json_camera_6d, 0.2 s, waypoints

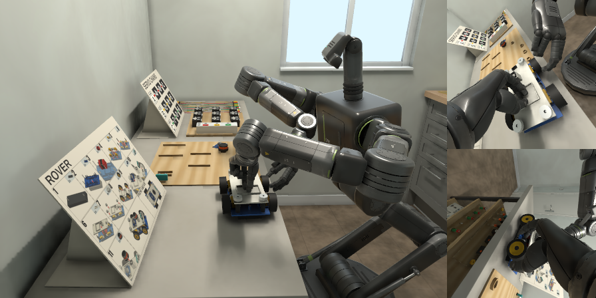R 158 101 1082, -72 66 21, 6 37 -93, 68, tips 15 5 124, 24 88 125, 6 88 125, -10 40 66, -22 39 59. L 73 112 977, 0 92 39, 7 38 -92, 5, tips 15 -37 124, 24 -56 125, 6 -57 125, -10 -40 66, -21 -39 59. Base. Camera 551, 0 -93 -38
{"right": {"position": [0.158, 0.101, 1.082], "rotation": [0.688, 0.656, 0.309, 0.065, 0.369, -0.927], "gripper": 0.068, "thumb": [0.015, 0.005, 0.124], "index": [0.024, 0.088, 0.125], "middle": [0.006, 0.088, 0.125], "ring": [-0.010, 0.040, 0.066], "little": [-0.022, 0.039, 0.059]}, "left": {"position": [0.073, 0.112, 0.977], "rotation": [0.997, -0.027, 0.067, 0.072, 0.385, -0.920], "gripper": 0.005, "thumb": [0.015, -0.037, 0.124], "index": [0.024, -0.056, 0.125], "middle": [0.006, -0.057, 0.125], "ring": [-0.010, -0.040, 0.066], "little": [-0.021, -0.039, 0.059]}, "base": [0.000, 0.000, 0.000]}

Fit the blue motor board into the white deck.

{"right": {"position": [0.167, 0.097, 1.081], "rotation": [0.688, 0.656, 0.309, 0.063, 0.370, -0.927], "gripper": 0.068, "thumb": [0.015, 0.004, 0.124], "index": [0.024, 0.089, 0.125], "middle": [0.006, 0.088, 0.125], "ring": [-0.010, 0.040, 0.066], "little": [-0.021, 0.039, 0.059]}, "left": {"position": [0.074, 0.112, 0.977], "rotation": [0.997, -0.026, 0.067, 0.072, 0.385, -0.920], "gripper": 0.009, "thumb": [0.016, -0.034, 0.125], "index": [0.024, -0.056, 0.125], "middle": [0.006, -0.057, 0.125], "ring": [-0.010, -0.040, 0.066], "little": [-0.021, -0.039, 0.059]}, "base": [0.000, 0.000, 0.000]}
